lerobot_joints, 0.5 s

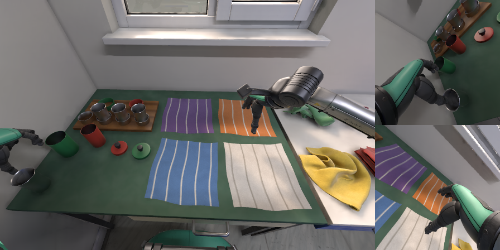R joints 57 60 -53 123 -135 79 -125, 495 -199 943, 0 0 -100, 100 0 0, 96, tips 15 -12 123, 21 106 124, 4 106 125, -13 107 122, -28 104 102. L joints -37 41 54 128 55 -71 -9, 333 506 918, 1 21 -98, -100 0 -1, 80, tips 15 1 124, 24 -94 125, 6 -95 126, -10 -40 66, -22 -39 59. Torso joints 259. Base. Camera 130 3 1309, 66 3 -75, 4 -100 0
{"right_j1.pos": 56.6, "right_j2.pos": 60.2, "right_j3.pos": -53.5, "right_j4.pos": 122.6, "right_j5.pos": -135.5, "right_j6.pos": 78.6, "right_j7.pos": -125.0, "right_grip.pos": 100, "right_thumb_x.pos": 14.9, "right_thumb_y.pos": -12.0, "right_thumb_z.pos": 123.1, "right_index_x.pos": 21.1, "right_index_y.pos": 105.6, "right_index_z.pos": 124.2, "right_middle_x.pos": 3.9, "right_middle_y.pos": 106.2, "right_middle_z.pos": 125.3, "right_ring_x.pos": -12.6, "right_ring_y.pos": 106.7, "right_ring_z.pos": 121.6, "right_little_x.pos": -28.2, "right_little_y.pos": 104.4, "right_little_z.pos": 102.2, "left_j1.pos": -36.5, "left_j2.pos": 40.9, "left_j3.pos": 53.7, "left_j4.pos": 128.2, "left_j5.pos": 54.8, "left_j6.pos": -70.6, "left_j7.pos": -8.7, "left_grip.pos": 84, "left_thumb_x.pos": 14.6, "left_thumb_y.pos": 1.1, "left_thumb_z.pos": 124.4, "left_index_x.pos": 23.6, "left_index_y.pos": -94.1, "left_index_z.pos": 125.5, "left_middle_x.pos": 6.0, "left_middle_y.pos": -94.6, "left_middle_z.pos": 125.5, "left_ring_x.pos": -9.8, "left_ring_y.pos": -40.4, "left_ring_z.pos": 65.8, "left_little_x.pos": -21.5, "left_little_y.pos": -39.2, "left_little_z.pos": 59.3, "t1.pos": 258.6, "forward.pos": 0.0, "left.pos": 0.0, "turn_left.pos": 0.0}

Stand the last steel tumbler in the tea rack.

{"right_j1.pos": 56.6, "right_j2.pos": 60.2, "right_j3.pos": -53.5, "right_j4.pos": 122.6, "right_j5.pos": -135.5, "right_j6.pos": 78.7, "right_j7.pos": -125.0, "right_grip.pos": 100, "right_thumb_x.pos": 14.9, "right_thumb_y.pos": -11.9, "right_thumb_z.pos": 123.1, "right_index_x.pos": 21.1, "right_index_y.pos": 105.6, "right_index_z.pos": 124.3, "right_middle_x.pos": 3.9, "right_middle_y.pos": 106.2, "right_middle_z.pos": 125.3, "right_ring_x.pos": -12.6, "right_ring_y.pos": 106.7, "right_ring_z.pos": 121.6, "right_little_x.pos": -28.2, "right_little_y.pos": 104.3, "right_little_z.pos": 102.2, "left_j1.pos": -41.8, "left_j2.pos": 31.3, "left_j3.pos": 57.3, "left_j4.pos": 129.9, "left_j5.pos": 54.8, "left_j6.pos": -67.3, "left_j7.pos": -17.4, "left_grip.pos": 84, "left_thumb_x.pos": 14.7, "left_thumb_y.pos": 1.0, "left_thumb_z.pos": 124.4, "left_index_x.pos": 23.6, "left_index_y.pos": -94.0, "left_index_z.pos": 125.5, "left_middle_x.pos": 5.9, "left_middle_y.pos": -94.7, "left_middle_z.pos": 125.6, "left_ring_x.pos": -9.8, "left_ring_y.pos": -40.4, "left_ring_z.pos": 65.7, "left_little_x.pos": -21.2, "left_little_y.pos": -38.5, "left_little_z.pos": 58.6, "t1.pos": 258.6, "forward.pos": -0.1, "left.pos": 0.0, "turn_left.pos": 0.0}
